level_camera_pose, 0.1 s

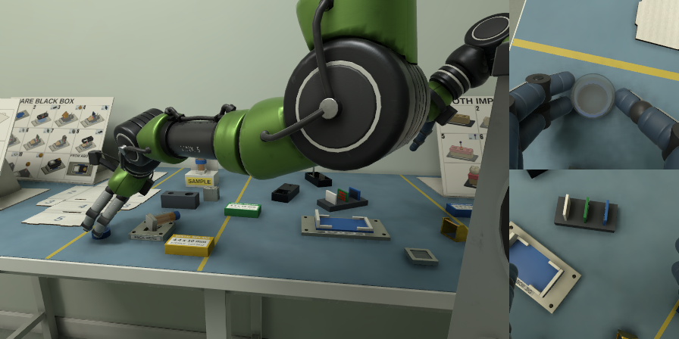R 286 115 611, -25 81 52, 83 -10 55, 126, tips 0 -75 146, 12 74 147, -12 74 147. L -307 251 548, -59 81 -1, 1 2 100, 32, tips 0 25 146, 12 -24 146, -12 -25 146. Camera 279, 0 25 97, 100 0 0
R571529403475581552583490555126t500500500i500500500m500500500 L423563387441581499501502600032t500500500i500500500m500500500

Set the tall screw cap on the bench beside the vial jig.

L423563387441581499501502600049t500510500i500492500m500493500
